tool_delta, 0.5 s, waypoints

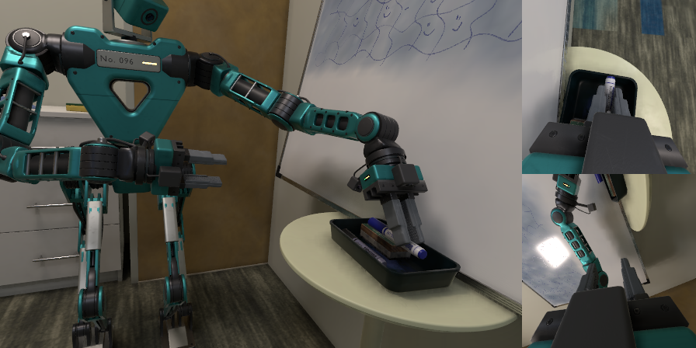R -79 139 601, 92 9 39, -18 96 21, 40. L 258 199 468, 15 78 -60, -97 0 -24, 15. Camera 891, 2 23 97, 100 -7 0

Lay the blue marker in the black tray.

R499500500500500499500 L471500536500499499485
